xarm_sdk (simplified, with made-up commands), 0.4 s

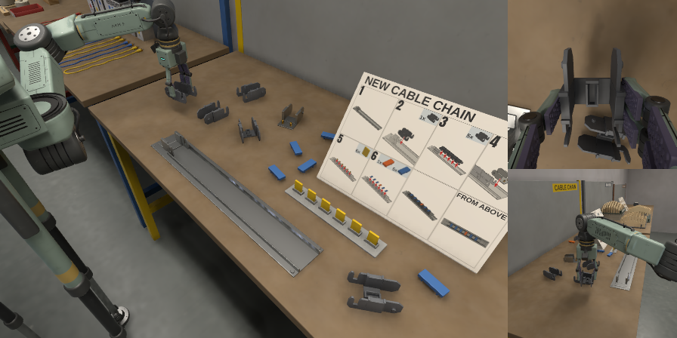R 658 167 103, 1 1 -100, 97 26 1, 57. Base. Camera 187 -777 643, 47 57 -67, 75 -66 -4
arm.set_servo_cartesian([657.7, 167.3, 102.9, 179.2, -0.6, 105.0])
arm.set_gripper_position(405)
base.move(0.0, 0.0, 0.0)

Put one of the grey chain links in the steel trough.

arm.set_servo_cartesian([601.4, 78.9, 102.5, 179.5, -0.1, 98.0])
arm.set_gripper_position(339)
